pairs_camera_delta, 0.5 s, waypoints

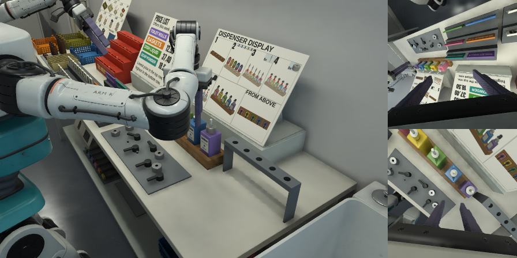R -16 -26 937, 1 86 51, 94 17 -31, 48. L -355 -326 1245, 60 78 20, -32 0 95, 128. Base. Camera 1445, 0 -86 -51

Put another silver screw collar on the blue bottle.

R: position x=-68 y=+55 z=+5 rotation rx=-0.2 ry=-27.8 rz=-16.1 grip=-1 | L: position x=+0 y=+0 z=+0 | base forward=+0 left=+0 turn_left=+0.0
